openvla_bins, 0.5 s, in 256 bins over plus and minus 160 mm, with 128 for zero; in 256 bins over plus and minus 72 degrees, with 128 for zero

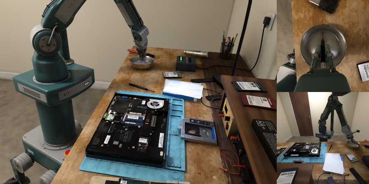R 23 -219 1335, 6 43 90, 99 12 -13, 10. Camera 540, 3 -87 -49

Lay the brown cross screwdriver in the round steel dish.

125 156 131 128 128 128 0
